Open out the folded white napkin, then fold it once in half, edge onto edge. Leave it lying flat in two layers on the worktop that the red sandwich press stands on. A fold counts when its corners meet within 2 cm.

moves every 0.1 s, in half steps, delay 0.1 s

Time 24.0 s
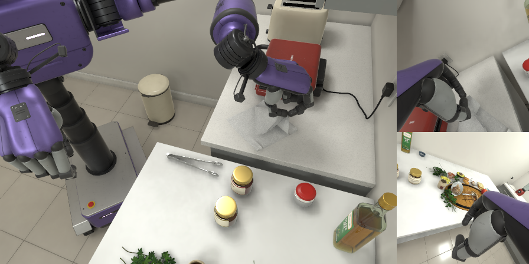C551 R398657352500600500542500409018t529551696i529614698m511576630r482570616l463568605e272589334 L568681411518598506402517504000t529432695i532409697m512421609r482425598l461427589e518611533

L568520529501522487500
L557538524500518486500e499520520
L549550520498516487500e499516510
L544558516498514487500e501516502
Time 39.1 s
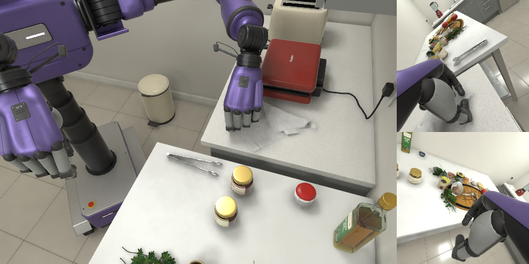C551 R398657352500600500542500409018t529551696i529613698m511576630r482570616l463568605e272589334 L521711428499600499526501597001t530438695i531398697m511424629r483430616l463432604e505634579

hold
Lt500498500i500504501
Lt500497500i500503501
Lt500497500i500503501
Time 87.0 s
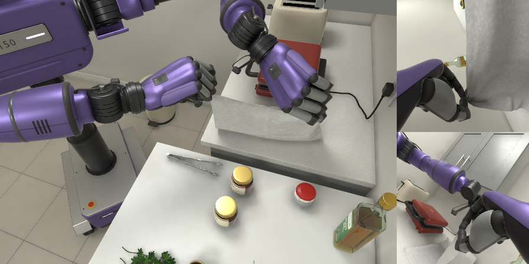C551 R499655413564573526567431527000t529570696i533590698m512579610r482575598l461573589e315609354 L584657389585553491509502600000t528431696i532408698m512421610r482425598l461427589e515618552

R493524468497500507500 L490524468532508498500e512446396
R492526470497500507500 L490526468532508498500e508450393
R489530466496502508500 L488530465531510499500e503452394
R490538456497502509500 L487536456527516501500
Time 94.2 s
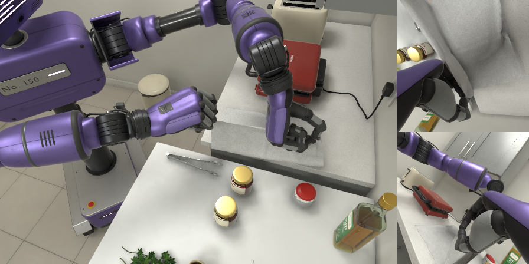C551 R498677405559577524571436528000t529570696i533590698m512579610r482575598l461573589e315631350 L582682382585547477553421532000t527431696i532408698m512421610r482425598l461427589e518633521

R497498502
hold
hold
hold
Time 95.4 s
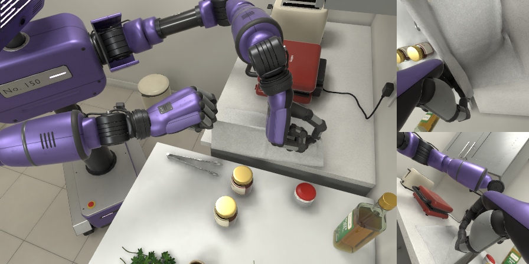C551 R498676405560577524571436529000t529570696i533590698m512579610r482575598l461573589e315630350 L582682382585547477552421532000t527431696i532408698m512421610r482425598l461427589e518634521

L499496503
Re509510503
hold
Re509510503
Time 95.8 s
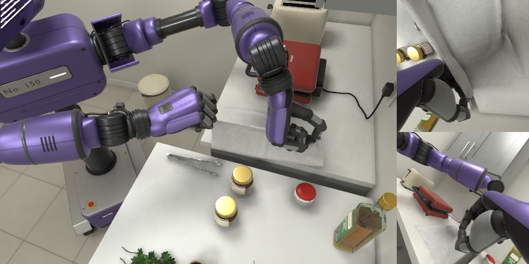C551 R498676405560577524571436529000t529570696i533590698m512579610r482575598l461573589e315627352 L582682382585547477552421532000t527431696i532408698m512421610r482425598l461427589e518634521

hold
Re509510503
hold
R499498506e508508504 L499500506500502500500
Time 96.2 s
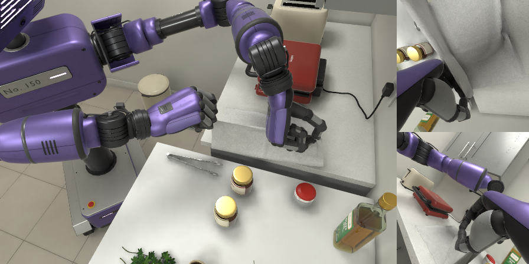C551 R498676405560577524571436529000t529570696i533590698m512579610r482575598l461573589e315625353 L583682382585547477552421532000t527431696i532408698m512421610r482425598l461427589e518634521

R509510528501502494500e517536500 L509508528507510500500
R520520554502502489500e528584491 L521518553513518498500
R525532570501502487500 L529526565516524499500
R524532568502504484500 L532528565517522500500
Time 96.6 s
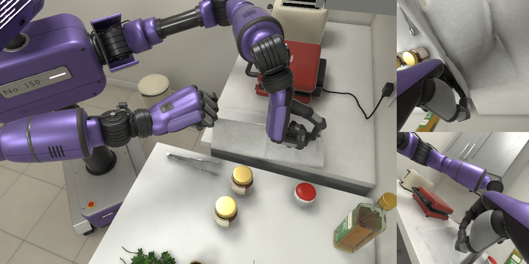C551 R501679412563574524568432527000t529570696i533590698m512579610r482575598l461573589e319633353 L585685388583548472554419522000t527431696i532408698m512421610r482425598l461427589e519639528

R520530561503504486500 L526522557522522504500
R518530555504502488500 L522518550524522508500
R520532554505500489500 L525522551526520509500
R520536554503500491500 L526528553527518511500
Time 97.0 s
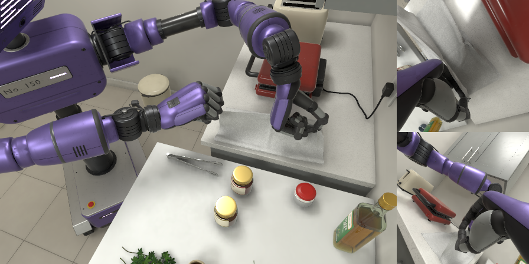C551 R506685423569569523564427525000t528570696i533590698m512579610r482575598l461573589e323646353 L590690398577553465558418502000t527431696i532408698m512421610r482425598l461427589e519641531

R519534553503500491500 L524526546525518512500
R514532546503502491500 L520522540525518512500
R512530540 L519522535523514513500e500472432
R512530535501500494500 L517524529520510515500
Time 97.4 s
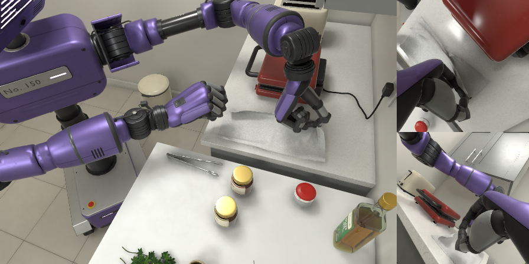C551 R511692433572565524560424524000t528570696i533590698m512579610r482575598l461573589e329663357 L594697408565566463563426478000t527431696i532408698m512421610r482425598l461427589e519641529

R511526531501500494500t502507497i501496497m500500501r500501500l501500501 L516522528521508517500
R510528529m500499502r500500502l501499502 L514524524521510520500
R509528528i501495497m500499503 L513526523521510520500
R510526525t501506498i500495498m500501497r500501498l500501498 L513526523521510517500
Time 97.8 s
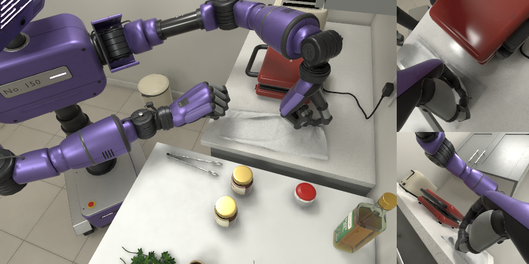C551 R513699440574563524558422524000t529570696i533591698m512579611r482575599l461573590e332674361 L597703414551580467570440462000t527431696i532408698m512421610r482425598l461427589e519638519

R505516518501500497500t501502499i500499499m500501498r500501498l500501498 L507518514514506510500
Rt501501499i500500499m500500502r500499501l501500501
R497500502m500498507r501498505l502498505
Rm500498507r501498506l501498506
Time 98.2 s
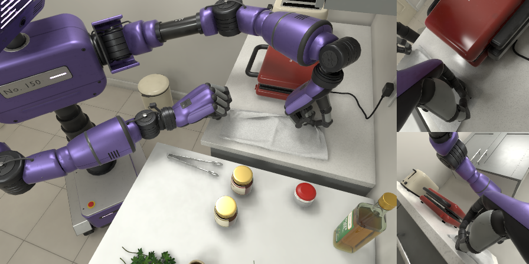C551 R515702443575562524557422524000t528571695i532593698m512579610r482575598l461573589e334680364 L598708418540587472573451452000t527431696i532408697m512421610r482425598l461427589e519637509

Rm500499505
Rm500500503r500499503l500499502
Rl501499501
Ri500499499
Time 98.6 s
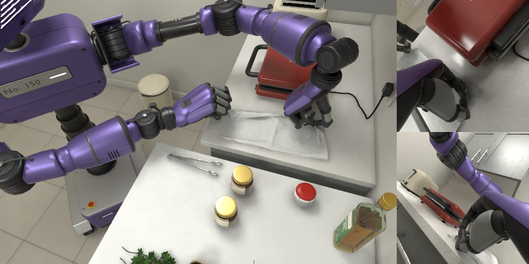C551 R515702443575562524557422524000t528571695i532593698m512577618r483573605l462571595e334680364 L598708417542587473573450453000t527431696i532408697m512421610r482425598l461427589e519637509

Rt501500499m500500501
R492490498t501497500i500502500m500500502r500500502l501500502
R481474493t501488502i499511501m500500504r500499503l500500503
R461464485501500502500t501481501i498519500m499502507r499501506l500499503
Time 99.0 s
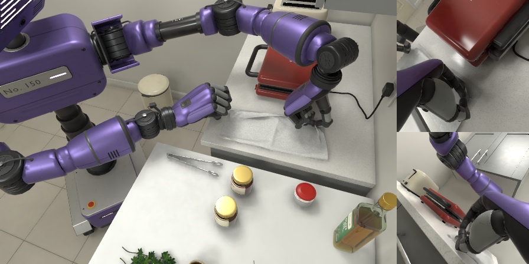C551 R515702443575562524557422524000t529570695i532594698m512577619r483572606l462570596e333679364 L598708417542587472573450453000t527431696i532408697m512421610r482425598l461427589e519637509

R443466476t500483500i497518500m499502506r499501506l500500503
R429470470501498504500t500490500i498511500m500500504r499500504l500500503
R424476469500494507500t500497500m500499503r500499503l501500503
R421478469500494507500l501500503
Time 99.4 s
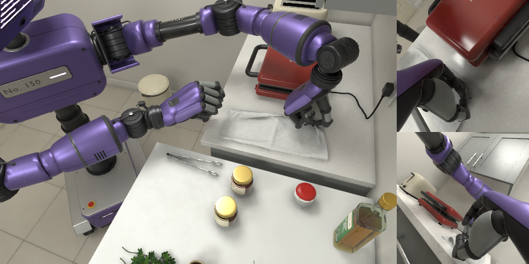C551 R503695438575562524558422522019t529551696i530614698m511578626r483573613l462570600e325673353 L598708417541587473573450453000t527431696i532408697m512421610r482425598l461427589e519637509

R421478469498494508500t500501500m500499503r500499502
R421478469499492510500r500499502l501499502
R423478468499492510500r500499501
R444484478
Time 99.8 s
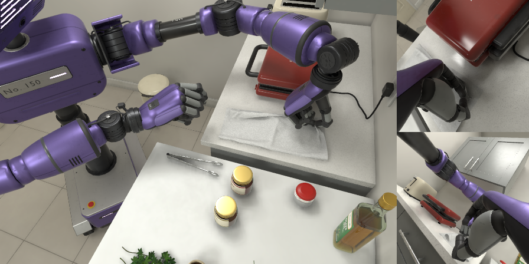C551 R486690431572564526560423523019t529551696i529615698m511576629r483571615l463569603e311664341 L598708417542587473573450453000t527431696i532408697m512421610r482425598l461427589e519637509

R476494492
R498500504499496506500
hold
Rt500501500
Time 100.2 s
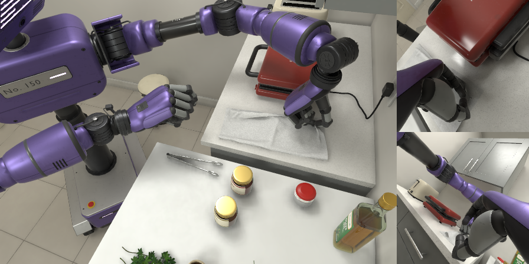C551 R479689428570566528562425525019t529551696i529615698m511576630r483571616l463568604e305657337 L598708417542587473573450453000t527431696i532408697m512421610r482425598l461427589e519637509

hold
hold
hold
Rt501500500i500502501
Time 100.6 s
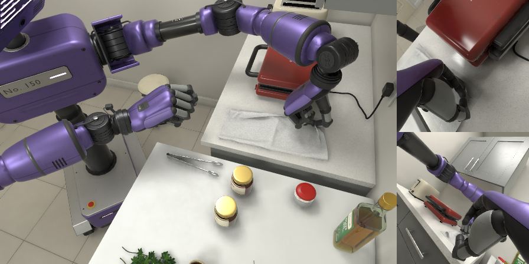C551 R479689428569567528562426525018t529552696i529615698m511576630r483571616l463568604e305656337 L598708417542587472573450453000t527431696i532408697m512421610r482425598l461427589e519637509

Rt527511503i498522508m499500514r500499503
Rt565543494i497560512m497521559r499502536l500498512
Rt579575472i510611487m494599588r492554588l493516555
Rt555595447i511608463m497674543r486646574l476578576
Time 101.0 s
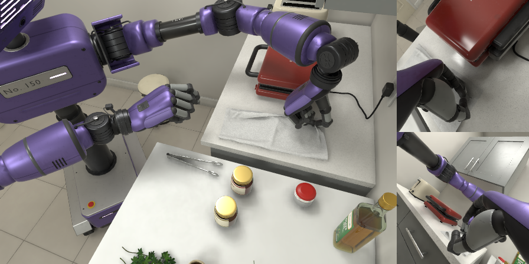C551 R479689428569567528562426525018t560564699i527641708m510577652r483568625l463567607e305656337 L598708417542587472573450453000t527431696i532408697m512421610r482425598l461427589e519637509

Rt505591437i514561469m500666484r488675513l464635537
Rt485558455i511519485r495616474l473624490
Rt483525480i508508492m501523481r501539476l490565472
Rt490506498m500505494r500511489l501520483
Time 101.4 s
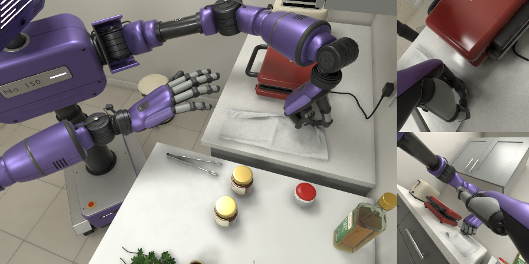C551 R479689428569566528562425525052t608676632i542744677m507763684r469740683l430694668e305657337 L598708417542587472573450453000t527431696i532408697m512421610r482425598l461427589e519637509

Rt494501503r499510490l501507492
Ri501502497r499508492
Rt498500501
Ri500500499
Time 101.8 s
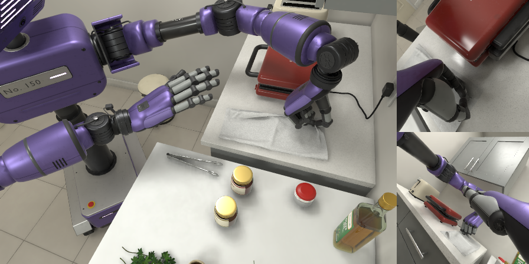C551 R479689428569567528562426525052t597682631i547752669m508768678r469754670l430715649e305656337 L598708417542587472573450453000t527431696i532408697m512421610r482425598l461427589e519637509

Ri500499500
Re498530497
Re497542495
Re497546495
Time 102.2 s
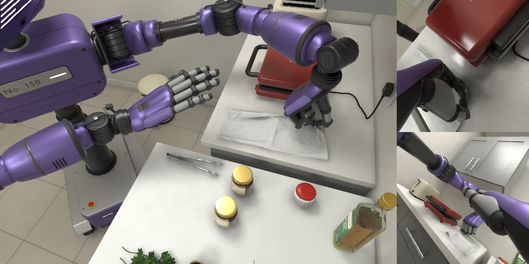C551 R479689428569567528562426525052t597682631i547751669m508768678r469754670l430715649e305657337 L598708417542587472573450453000t527431696i532408697m512421610r482425598l461427589e519637509

Re498546497
Re495548496
Re496548498
Re497548499
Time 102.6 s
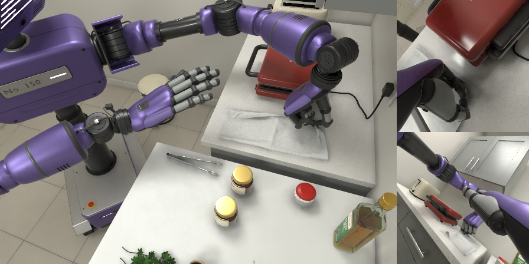C551 R479689428569567527562426525052t597682631i547751669m508768678r469754670l430715649e305664337 L598708417542587472573450453000t527431696i532408697m512421610r482425598l461427589e519637509

Re497550499
Re498550501
Re497552502
Re499554506
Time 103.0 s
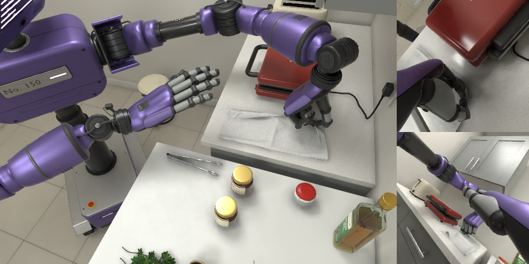C551 R479689428568568527563426525052t597682631i547751669m508768678r469754670l430715649e305672337 L598708417542587472573450453000t527431696i532408697m512421610r482425598l461427589e519637509

Re500556507
R501510494496500505500e501514502
R507524481490500517500e505436497
R510530472488498525500e511380498
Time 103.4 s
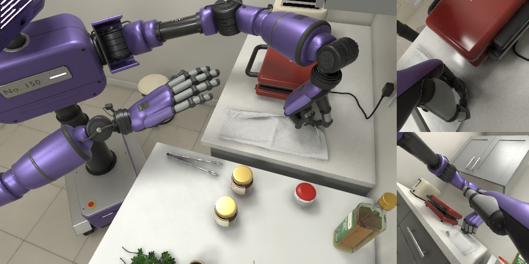C551 R479690427567569526564428526052t597682631i547751669m508769678r469754670l430715649e306681338 L598708417542587472573450453000t527431696i532408697m512421610r482425598l461427589e519637509

R510530469486498529500e517376508
R510532464483500528500e520412515
R510534464483502528500e528440524
R510536464482502531500
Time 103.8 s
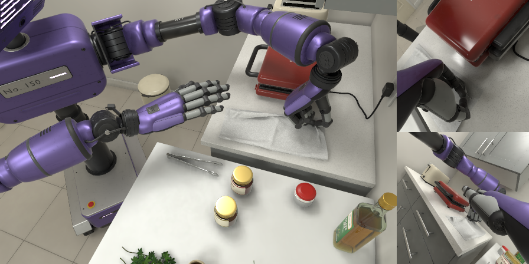C551 R480699419551584520576445535052t597682631i547751669m507769678r469754670l430715649e310659340 L598708417542586472572450453000t527431696i532408697m512421610r482425598l461427589e519637509

R511538463482500531500
R513540465481500530500
R514544467480502528500
R511540471481502525500
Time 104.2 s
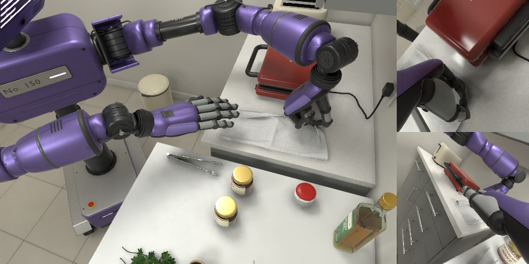C551 R481709411528595509586471542052t597682631i547751669m507768678r469754670l430715649e320651349 L598708417542586472572450453000t527431696i532408697m512421610r482425598l461427589e519637510

R505532482487502513500
R502526492494504502500
R499524496
R497524499
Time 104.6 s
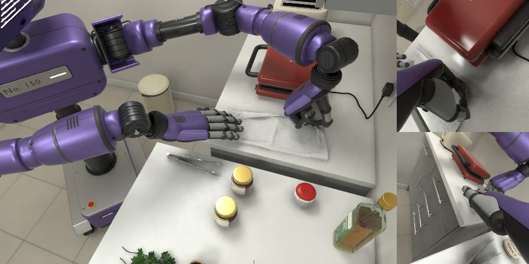C551 R482718405514599501589486543052t597682631i547751669m507768678r469754670l430715649e327651356 L598708417542587472573450453000t527431696i532408697m512421610r482425598l461427589e519637509

R498524501
R498522501
R498512501
hold
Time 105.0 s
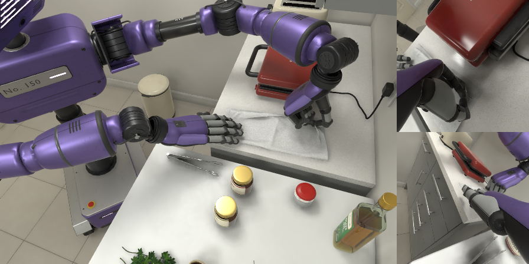C551 R482722405516599501589485543052t597682631i547751669m507768678r469754670l430715649e327654355 L598708417542587472573450453000t527431696i532408697m512421610r482425598l461427589e519637509

hold
hold
hold
R497500499
